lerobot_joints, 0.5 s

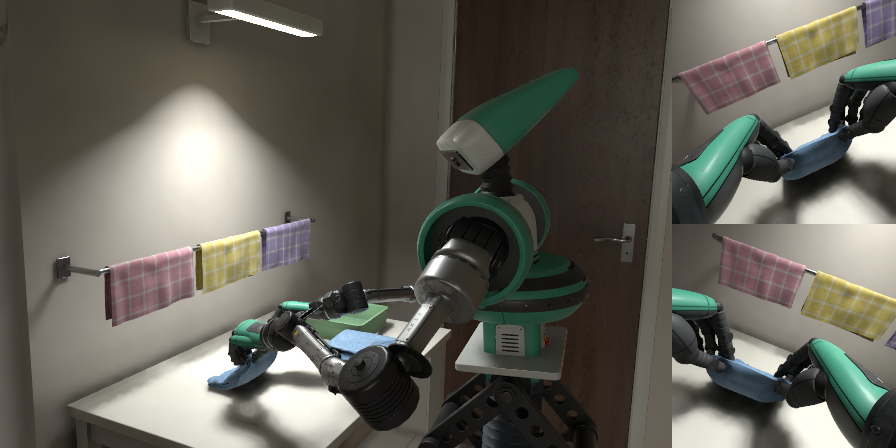R joints 40 29 -65 109 -13 -61 87, 526 26 916, 44 33 -83, 89 -8 44, 1, tips 16 38 124, 22 54 126, 3 55 126, -13 47 122, -28 49 109. L joints 25 53 -43 115 13 -32 64, 530 128 914, 38 -39 -84, -89 8 -44, 2, tips 16 -36 125, 20 -55 127, 4 -52 127, -13 -47 122, -28 -49 109. Torso joints 294. Base. Camera -149 1234 1414, 39 -91 -15, -92 -40 1
{"right_j1.pos": 40.3, "right_j2.pos": 28.7, "right_j3.pos": -65.5, "right_j4.pos": 109.3, "right_j5.pos": -13.0, "right_j6.pos": -60.6, "right_j7.pos": 87.2, "right_grip.pos": 1, "right_thumb_x.pos": 15.6, "right_thumb_y.pos": 38.0, "right_thumb_z.pos": 124.1, "right_index_x.pos": 22.2, "right_index_y.pos": 53.9, "right_index_z.pos": 126.4, "right_middle_x.pos": 2.6, "right_middle_y.pos": 54.7, "right_middle_z.pos": 125.8, "right_ring_x.pos": -12.8, "right_ring_y.pos": 47.3, "right_ring_z.pos": 121.6, "right_little_x.pos": -27.9, "right_little_y.pos": 49.0, "right_little_z.pos": 109.1, "left_j1.pos": 24.6, "left_j2.pos": 53.1, "left_j3.pos": -42.7, "left_j4.pos": 115.1, "left_j5.pos": 12.6, "left_j6.pos": -32.3, "left_j7.pos": 64.1, "left_grip.pos": 2, "left_thumb_x.pos": 16.4, "left_thumb_y.pos": -36.4, "left_thumb_z.pos": 125.3, "left_index_x.pos": 19.9, "left_index_y.pos": -55.0, "left_index_z.pos": 126.7, "left_middle_x.pos": 4.3, "left_middle_y.pos": -52.0, "left_middle_z.pos": 126.9, "left_ring_x.pos": -12.5, "left_ring_y.pos": -47.2, "left_ring_z.pos": 121.6, "left_little_x.pos": -28.0, "left_little_y.pos": -49.1, "left_little_z.pos": 109.4, "t1.pos": 294.1, "forward.pos": 0.0, "left.pos": 0.0, "turn_left.pos": 0.0}

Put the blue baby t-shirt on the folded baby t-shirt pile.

{"right_j1.pos": 41.3, "right_j2.pos": 28.6, "right_j3.pos": -64.9, "right_j4.pos": 109.3, "right_j5.pos": -10.0, "right_j6.pos": -61.1, "right_j7.pos": 85.7, "right_grip.pos": 0, "right_thumb_x.pos": 20.4, "right_thumb_y.pos": 76.0, "right_thumb_z.pos": 103.1, "right_index_x.pos": 18.4, "right_index_y.pos": 29.2, "right_index_z.pos": 114.2, "right_middle_x.pos": 4.6, "right_middle_y.pos": 42.1, "right_middle_z.pos": 119.2, "right_ring_x.pos": -12.7, "right_ring_y.pos": 47.0, "right_ring_z.pos": 121.4, "right_little_x.pos": -27.8, "right_little_y.pos": 49.0, "right_little_z.pos": 109.1, "left_j1.pos": 26.8, "left_j2.pos": 53.3, "left_j3.pos": -43.6, "left_j4.pos": 115.0, "left_j5.pos": 15.6, "left_j6.pos": -33.8, "left_j7.pos": 63.2, "left_grip.pos": 0, "left_thumb_x.pos": 17.3, "left_thumb_y.pos": -59.4, "left_thumb_z.pos": 116.3, "left_index_x.pos": 19.5, "left_index_y.pos": -40.0, "left_index_z.pos": 121.0, "left_middle_x.pos": 4.7, "left_middle_y.pos": -44.1, "left_middle_z.pos": 122.9, "left_ring_x.pos": -13.0, "left_ring_y.pos": -47.1, "left_ring_z.pos": 121.7, "left_little_x.pos": -27.9, "left_little_y.pos": -49.9, "left_little_z.pos": 109.4, "t1.pos": 294.2, "forward.pos": 0.1, "left.pos": 0.1, "turn_left.pos": 0.0}
